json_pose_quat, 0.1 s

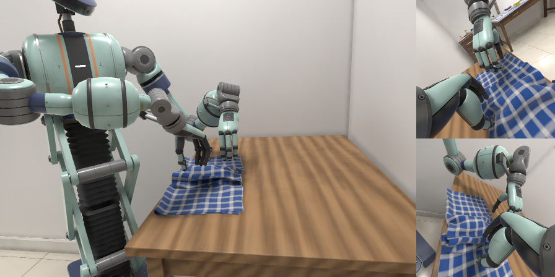R 460 190 839, 0 -1 -100, -22 97 -1, 39, tips 15 20 125, 21 74 126, 4 74 125, -13 74 122. L 442 332 829, 0 0 -100, -78 63 0, 40, tips 15 -19 124, 21 -74 125, 4 -74 125, -12 -75 122. Camera 1162 -198 1117, -81 53 -25, 56 83 -8
{"right": {"position": [0.460, 0.190, 0.839], "rotation": [0.003, 0.112, -0.994, 0.004], "gripper": 0.039, "thumb": [0.015, 0.020, 0.125], "index": [0.021, 0.074, 0.126], "middle": [0.004, 0.074, 0.125], "ring": [-0.013, 0.074, 0.122]}, "left": {"position": [0.442, 0.332, 0.829], "rotation": [0.002, 0.432, -0.902, 0.000], "gripper": 0.040, "thumb": [0.015, -0.019, 0.124], "index": [0.021, -0.074, 0.125], "middle": [0.004, -0.074, 0.125], "ring": [-0.012, -0.075, 0.122]}}

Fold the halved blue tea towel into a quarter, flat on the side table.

{"right": {"position": [0.482, 0.194, 0.839], "rotation": [0.003, 0.035, -0.999, 0.008], "ring": [-0.013, 0.075, 0.121]}, "left": {"position": [0.414, 0.347, 0.831], "rotation": [0.003, 0.431, -0.902, 0.000], "middle": [0.004, -0.075, 0.125]}}
